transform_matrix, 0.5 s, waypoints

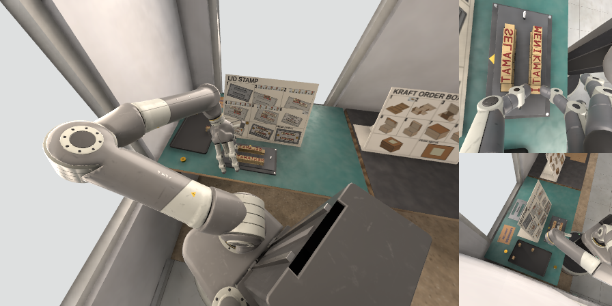R 312 -211 54, -43 -11 -90, -58 80 18, 15, tips 0 -20 175, 30 94 176, 0 17 178, -30 98 175. Base. Head -42 54. Camera -6 107 678, 43 -40 -81, -68 -74 0
matrix: -0.696 -0.576 -0.429 0.312 -0.592 0.798 -0.111 -0.211 0.407 0.177 -0.896 0.054; gripper: 0.015; thumb: 0.000 -0.020 0.175; index: 0.030 0.094 0.176; middle: 0.000 0.017 0.178; ring: -0.030 0.098 0.175
base: 0.000 0.000 0.000
head: -0.741 0.944

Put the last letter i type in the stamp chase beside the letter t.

matrix: -0.722 -0.583 -0.374 0.310 -0.555 0.810 -0.191 -0.209 0.414 0.069 -0.908 0.047; gripper: 0.000; thumb: 0.000 -0.011 0.172; middle: 0.000 0.003 0.173
